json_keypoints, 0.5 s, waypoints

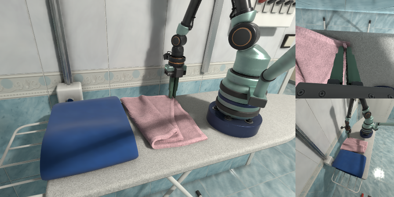R 249 -59 901, -1 0 -100, -73 -68 0, 5. Camera 69 610 1244, 36 -81 -47, -90 -43 5
{"arm": {"points": [249.2, -58.8, 1021.3, 257.9, -50.0, 901.3, 239.3, -67.2, 901.4]}}

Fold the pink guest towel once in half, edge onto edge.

{"arm": {"points": [248.9, -58.7, 1021.4, 263.4, -45.0, 901.3, 233.5, -72.1, 901.4]}}
